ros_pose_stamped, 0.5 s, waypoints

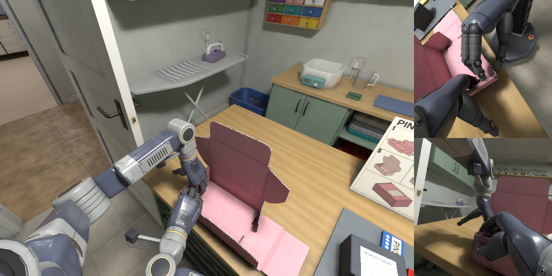R 441 186 922, 71 29 -64, 71 -32 63, 27, tips 15 28 124, 21 74 127, 4 66 125, -12 67 122, -28 68 109. L 522 204 894, 20 41 -89, 36 82 46, 96, tips 15 12 123, 21 -101 125, 4 -106 125, -12 -107 121, -25 -94 107. Base. Head 14 40. Camera 109 19 1489, 74 19 -64, 24 -97 0
right_pose: {position: {x: 0.4412, y: 0.1864, z: 0.9220}, orientation: {x: 0.705, y: 0.571, z: 0.404, w: 0.121}}
right_gripper: {position: 0.0269}
right_thumb: {thumb_x: 0.0150, thumb_y: 0.0281, thumb_z: 0.1242}
right_index: {index_x: 0.0214, index_y: 0.0741, index_z: 0.1267}
right_middle: {middle_x: 0.0041, middle_y: 0.0660, middle_z: 0.1252}
right_ring: {ring_x: -0.0121, ring_y: 0.0666, ring_z: 0.1218}
right_little: {little_x: -0.0277, little_y: 0.0683, little_z: 0.1094}
left_pose: {position: {x: 0.5218, y: 0.2041, z: 0.8939}, orientation: {x: 0.200, y: 0.951, z: 0.227, w: 0.057}}
left_gripper: {position: 0.0960}
left_thumb: {thumb_x: 0.0148, thumb_y: 0.0123, thumb_z: 0.1230}
left_index: {index_x: 0.0208, index_y: -0.1012, index_z: 0.1252}
left_middle: {middle_x: 0.0038, middle_y: -0.1064, middle_z: 0.1253}
left_ring: {ring_x: -0.0121, ring_y: -0.1065, ring_z: 0.1212}
left_little: {little_x: -0.0254, little_y: -0.0937, little_z: 0.1066}
base: {forward: 0.0000, left: 0.0000, turn_left: 0.000}
head: {pan: 0.244, tilt: 0.702}

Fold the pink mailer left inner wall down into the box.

right_pose: {position: {x: 0.4461, y: 0.1835, z: 0.9017}, orientation: {x: 0.717, y: 0.573, z: 0.379, w: 0.118}}
right_gripper: {position: 0.0118}
right_thumb: {thumb_x: 0.0136, thumb_y: 0.0280, thumb_z: 0.1248}
right_index: {index_x: 0.0196, index_y: 0.0424, index_z: 0.1167}
right_middle: {middle_x: 0.0040, middle_y: 0.0662, middle_z: 0.1253}
right_ring: {ring_x: -0.0121, ring_y: 0.0667, ring_z: 0.1218}
right_little: {little_x: -0.0278, little_y: 0.0688, little_z: 0.1094}
left_pose: {position: {x: 0.5209, y: 0.2080, z: 0.8859}, orientation: {x: 0.204, y: 0.948, z: 0.240, w: 0.047}}
left_thumb: {thumb_x: 0.0149, thumb_y: 0.0119, thumb_z: 0.1237}
left_index: {index_x: 0.0202, index_y: -0.0910, index_z: 0.1271}
left_middle: {middle_x: 0.0088, middle_y: -0.1273, middle_z: 0.1193}
left_ring: {ring_x: -0.0120, ring_y: -0.1066, ring_z: 0.1211}
left_little: {little_x: -0.0253, little_y: -0.0946, little_z: 0.1057}
base: {forward: 0.0001, left: 0.0000, turn_left: 0.000}
